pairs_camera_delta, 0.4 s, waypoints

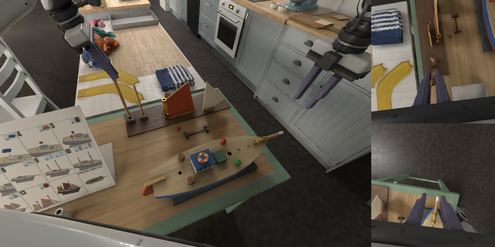R 382 -75 492, -1 63 78, 37 72 -58, 36. L -252 -173 535, 25 53 81, 37 72 -59, 11. Base. Head 9 51. Camera 572, 0 -63 -77

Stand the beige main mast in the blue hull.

R: position x=+0 y=+0 z=+0 rotation rx=+0.0 ry=+0.0 rz=+0.0 | L: position x=+12 y=-10 z=-43 rotation rx=+0.0 ry=-0.2 rz=-0.9 grip=-3 | base forward=+0 left=+0 turn_left=+0.0
